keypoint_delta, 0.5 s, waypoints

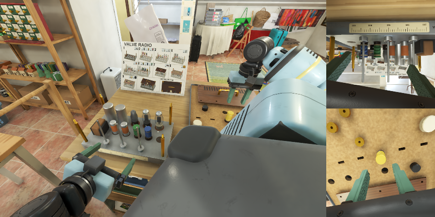R 310 345 465, -1 100 0, -99 -1 17, 46. L -149 374 226, 21 45 87, -92 -20 33, 110. Base. Head -55 40. Camera 1328, 0 64 77, 100 0 0

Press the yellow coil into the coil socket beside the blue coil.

R499518501500500500500500500 L500498500498503499499501501 B500500500 E500500
